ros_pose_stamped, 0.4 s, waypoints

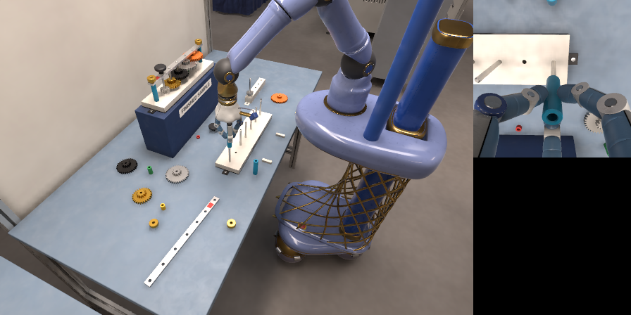R 383 340 155, -1 -1 -100, 46 89 -2, 12, tips 0 -13 146, 13 7 146, -12 7 146. Base. Camera 14 1005 822, 32 -62 -71, -89 -45 0
pose: {position: {x: 0.3831, y: 0.3403, z: 0.1545}, orientation: {x: -0.235, y: -0.972, z: 0.008, w: 0.001}}
gripper: {position: 0.0122}
thumb: {thumb_x: 0.0000, thumb_y: -0.0135, thumb_z: 0.1464}
index: {index_x: 0.0128, index_y: 0.0072, index_z: 0.1461}
middle: {middle_x: -0.0123, middle_y: 0.0071, middle_z: 0.1463}
base: {forward: 0.0000, left: 0.0000, turn_left: 0.000}

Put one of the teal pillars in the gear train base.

pose: {position: {x: 0.3842, y: 0.3402, z: 0.1107}, orientation: {x: -0.235, y: -0.972, z: 0.008, w: 0.001}}
gripper: {position: 0.0000}
thumb: {thumb_x: 0.0000, thumb_y: -0.0009, thumb_z: 0.1403}
index: {index_x: -0.0021, index_y: -0.0019, index_z: 0.1371}
middle: {middle_x: 0.0036, middle_y: -0.0019, middle_z: 0.1373}
base: {forward: 0.0004, left: 0.0001, turn_left: 0.000}
